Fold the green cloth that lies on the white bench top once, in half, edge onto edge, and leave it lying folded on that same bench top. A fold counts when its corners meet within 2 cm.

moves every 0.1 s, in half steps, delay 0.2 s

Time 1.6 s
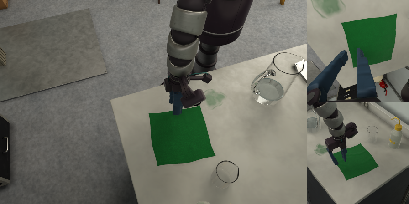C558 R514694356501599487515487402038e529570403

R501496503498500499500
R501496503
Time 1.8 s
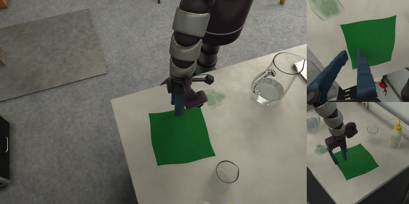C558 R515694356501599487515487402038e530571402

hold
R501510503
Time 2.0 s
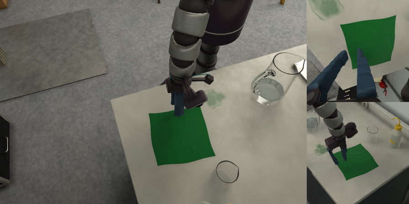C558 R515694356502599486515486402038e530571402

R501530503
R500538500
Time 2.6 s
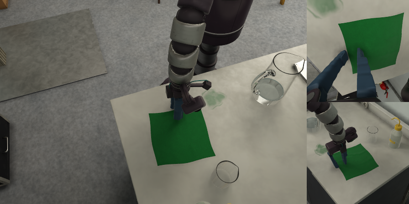C558 R515703356502599487515487402038e527578401

R501502503
hold
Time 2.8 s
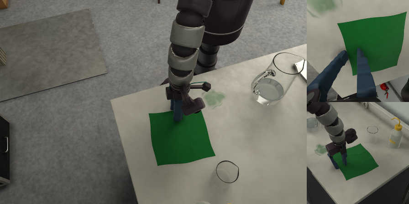C558 R515705356502599487515487402038e527580401

hold
R502506501496500499500
R502510501494500498494
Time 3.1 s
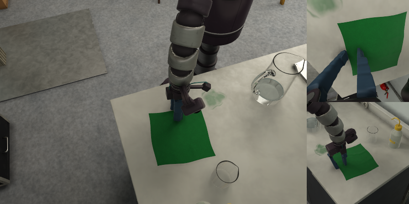C558 R515705356502599487515487402037e526580401

hold
R501510498
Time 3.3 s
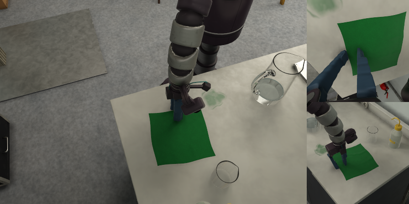C558 R515705356502599486515486402036e526580401

hold
R503510502497500501500
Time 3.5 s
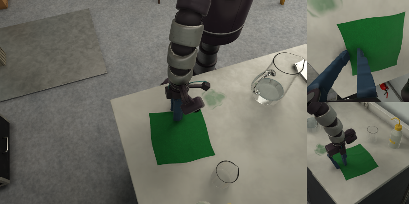C558 R515705356502599485515485402031e526580401

R505510503494500498500
R504510505491500499495
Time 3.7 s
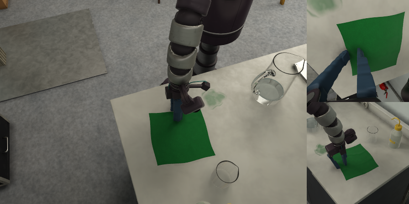C558 R515705355502599484515484402031e526580401

R502510504493500500500
hold
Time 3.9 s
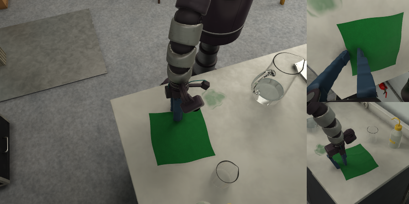C558 R515705356503598482515482403031e526580402

hold
R503510502498500499500
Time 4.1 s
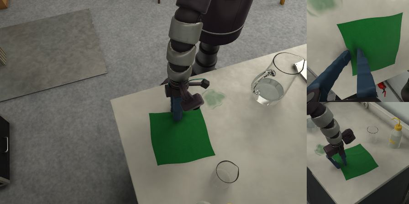C558 R515705356503598480515479403026e527580403

R506510502494500498500
R505510503489500498495
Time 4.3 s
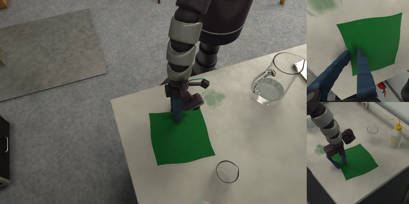C558 R515705356503598479515479403026e527580403

R503510502
R504510501496500499500
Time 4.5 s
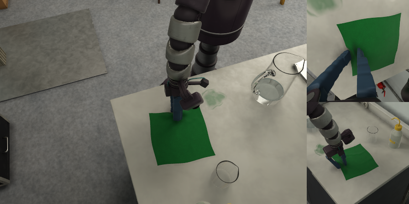C558 R515705356504597476515475404022e527580406

R507510500491500499500e504514512
R504510501487500498496e505518522
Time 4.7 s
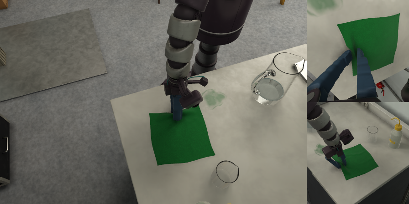C558 R515705356504597474515474405021e527580406

R502510504491500499500e502516516
R502510504496500499500e499514509
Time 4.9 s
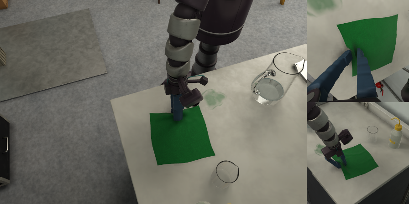C558 R515705355504595469514468406017e528581409

R504510505492498497500e496516517
R504510505485498497495e503520521
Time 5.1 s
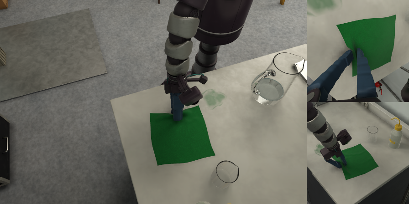C558 R515705355505594467514467407017e529582410

R503510502488500499500e507518512
R502510504e501512503
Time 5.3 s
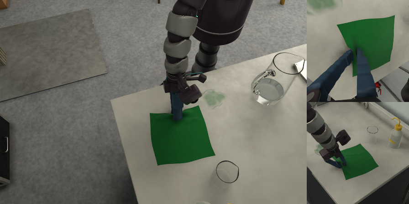C558 R515705355506592461514461409012e529583413

R507512504494500498500e501510496
R507512504486500496500e499512497
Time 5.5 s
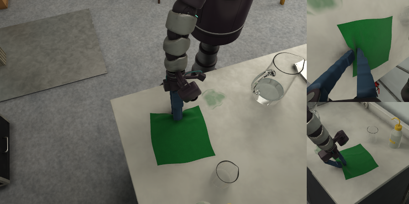C558 R515705355506591460514459410012e530584414

R505512503482500498489e502520501
R506512502478500497500e499530509
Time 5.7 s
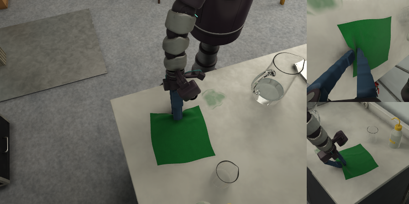C558 R515705356507589456513455412010e530584414

R506512502473498497500e491538513
R501510503481498500500e487532508
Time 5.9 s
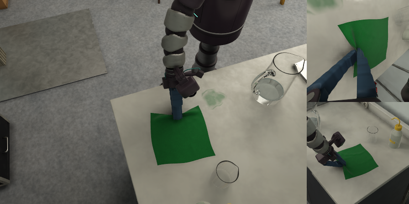C558 R515705356508585449513448416001e531585414

Re489516502
R499506504512500501500
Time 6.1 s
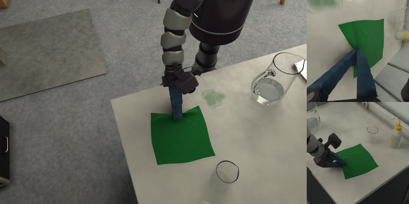C558 R515705356509578438512438423001e530590417

R502500508527500503500e489454462
R503496509533500505500
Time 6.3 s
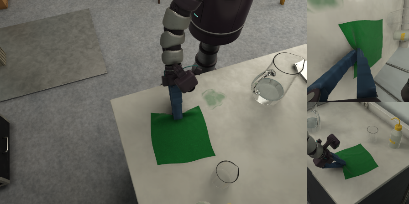C558 R515705356510579439512438422001e530590417

R501492510530500505500
R498490511526500505500
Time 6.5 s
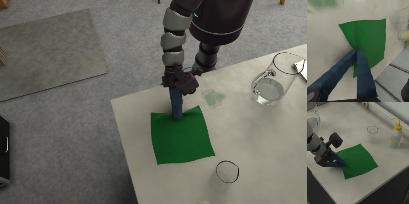C558 R515705357509587451513450414001e528582411

R501488513523500505500
R502490511520500506500
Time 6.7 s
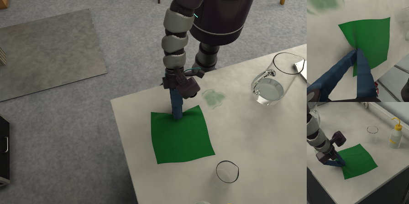C558 R515704358508591459514459410001e526578408

R498490506518500505500
R497490505517500504500
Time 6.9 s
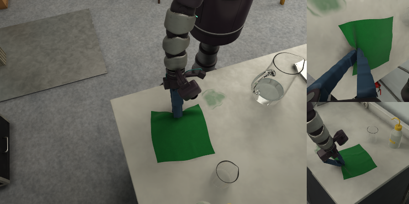C558 R515703359506594467515466407001e526575405

R498492511519500503500
R503494514525500502500
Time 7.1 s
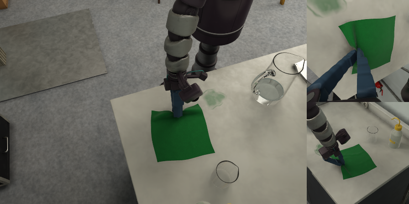C558 R515703358505596472515471405001e527575405

R503496509529500503500
R503496495527500503500
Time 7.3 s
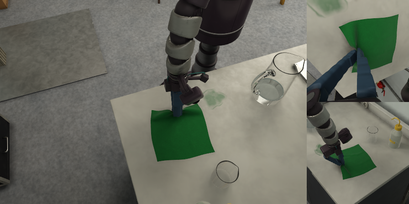C558 R515702359503598480516480403001e528575404

R502494479525500502500
R505496470523500501500
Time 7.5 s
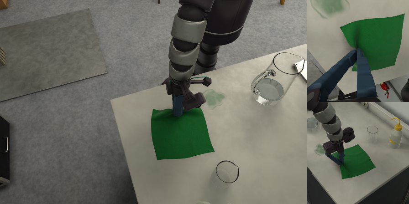C558 R515702359500600494516494401001e528577400

R503498463514502500500
R503500466506502499500
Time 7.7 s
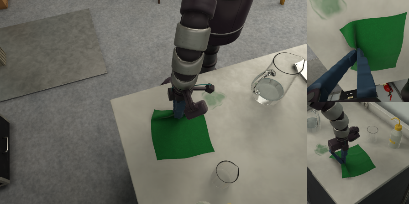C558 R515701355498600504516504401001e526583395

R507502476
R507500490
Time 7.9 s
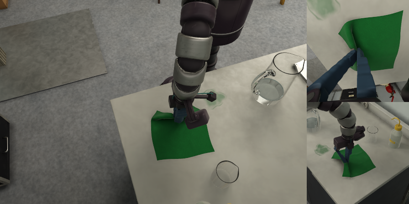C558 R515701352498600507515508401001e525585394

hold
R502496501
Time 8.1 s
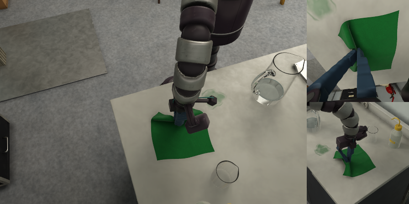C558 R516702349499600508515508401001e525589392

hold
hold
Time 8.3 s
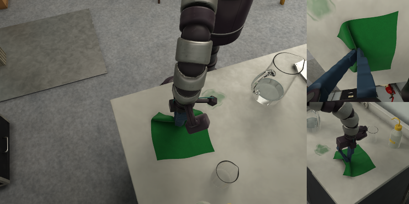C558 R516702349499600507515507401001e525589392

hold
R504494505
hold
R502494504
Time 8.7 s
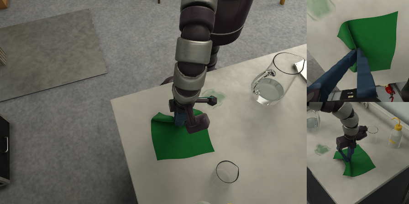C558 R516702349499600506515507401001e525589392

hold
hold
